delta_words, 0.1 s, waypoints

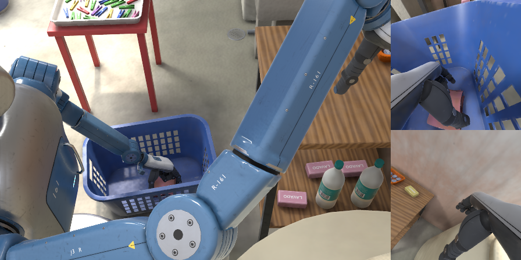R 327 602 563, 0 100 0, 100 0 -1, 136, tips 21 -16 175, 30 148 177, 6 149 178, -18 150 173, -40 147 146. L -223 1759 1035, 5 94 -34, -90 -11 -43, 74, tips 21 -1 177, 21 -131 178, 9 -62 105, -14 -57 94, -30 -55 84. Camera 1830, -4 79 62, 100 5 0

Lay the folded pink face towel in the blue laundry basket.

R right 0 tipaway 0i500500500r500500500 L left 3 tipaway 2 cw 6 tipleft 1 close 1t500500500i500500500m500500500r500500499l501500500
